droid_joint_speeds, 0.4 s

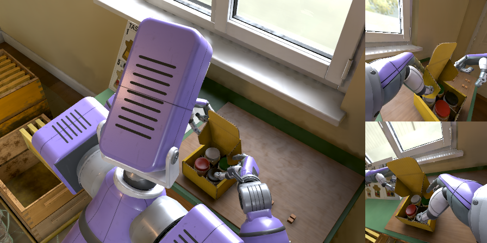R joints 47 30 -38 132 34 -63 72, 422 43 156, -6 76 -64, 100 8 0, 47, tips 15 5 124, 16 90 125, 7 43 74, -10 40 66. L joints 38 42 1 108 92 -67 1, 479 186 168, -10 -70 -71, -91 35 -23, 24, tips 16 -20 124, 15 -74 126, 6 -43 74, -10 -40 66. Torso joints 413. Base. Camera -141 -379 1071, 47 51 -72, 74 -67 0

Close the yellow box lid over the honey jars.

[-0.16, 0.03, -0.02, 0.05, -0.12, 0.09, -0.01, 0.52, 0.000, 0.000, 0.000, -0.002, -0.003, -0.002, 0.000, 0.000, 0.000, 0.000, 0.000, 0.000, -0.42, -0.14, 0.26, 0.25, 0.01, 0.26, -0.52, 0.76, 0.000, 0.000, 0.000, 0.000, 0.001, -0.002, 0.000, 0.000, 0.000, 0.000, 0.000, 0.000, 0.000, 0.000, 0.000, 0.000]
